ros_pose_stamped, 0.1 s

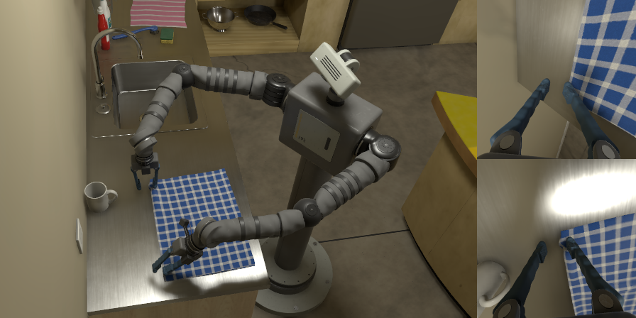R 574 -429 25, 0 -1 -100, -79 61 0, 44. L 796 -115 40, 50 -40 -77, -60 47 -64, 30. Camera 1343 523 1567, -55 -38 -75, -64 76 8
right_pose: {position: {x: 0.5737, y: -0.4287, z: 0.0252}, orientation: {x: 0.441, y: -0.897, z: 0.002, w: 0.003}}
right_gripper: {position: 0.0437}
left_pose: {position: {x: 0.7963, y: -0.1154, z: 0.0403}, orientation: {x: -0.410, y: 0.845, z: -0.309, w: 0.148}}
left_gripper: {position: 0.0299}

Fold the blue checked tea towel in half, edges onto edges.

right_pose: {position: {x: 0.5798, y: -0.4332, z: 0.0292}, orientation: {x: 0.442, y: -0.897, z: 0.005, w: 0.002}}
left_pose: {position: {x: 0.8004, y: -0.1185, z: 0.0442}, orientation: {x: -0.410, y: 0.845, z: -0.309, w: 0.149}}
